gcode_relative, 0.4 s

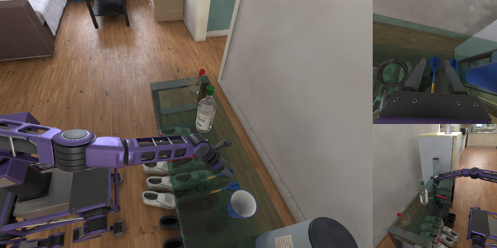R 832 -195 40, 59 -18 -79, -3 -98 20, 47. Camera 554 -433 753, 19 57 -80, 97 -25 4

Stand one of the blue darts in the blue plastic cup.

G91 G1 X9.3 Y-3.5 Z-13.0 A-0.2 B-0.1 C0.0 S46.7
